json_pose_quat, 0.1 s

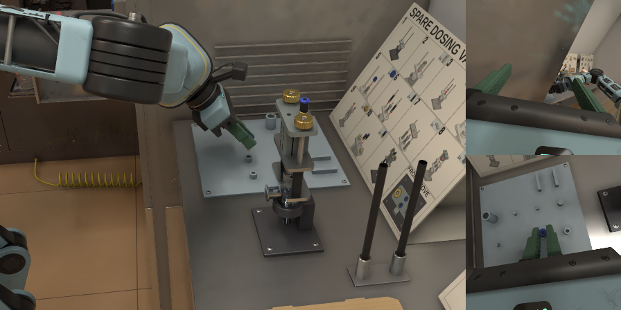R 571 -220 59, 62 -14 -77, -21 -98 0, 12. L 332 212 546, 70 -70 -14, -70 -71 7, 110. Base. Camera 210 -1063 646, 30 77 -56, 93 -35 2
{"right": {"position": [0.571, -0.220, 0.059], "rotation": [0.039, 0.935, -0.101, 0.337], "gripper": 0.012}, "left": {"position": [0.332, 0.212, 0.546], "rotation": [0.271, 0.707, -0.264, 0.598], "gripper": 0.110}, "base": [0.000, 0.000, 0.000]}

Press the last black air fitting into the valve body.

{"right": {"position": [0.560, -0.249, 0.091], "rotation": [0.038, 0.936, -0.101, 0.336], "gripper": 0.000}, "left": {"position": [0.332, 0.211, 0.547]}}
